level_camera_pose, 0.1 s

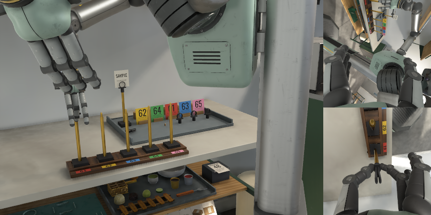R -306 328 1102, 2 100 -6, 39 -6 -92, 8, tips 0 -14 144, 23 78 145, 0 12 146, -23 77 145. L -133 32 530, 18 47 86, -9 -87 49, 126, tips 0 76 145, 23 -74 147, 0 -74 147, -23 -74 147. Base. Camera 527, -1 27 96, 100 3 0
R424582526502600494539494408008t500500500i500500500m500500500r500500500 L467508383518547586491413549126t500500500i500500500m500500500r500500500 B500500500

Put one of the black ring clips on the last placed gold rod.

R424582526502600494538494408000t500507498i500499500m500489496
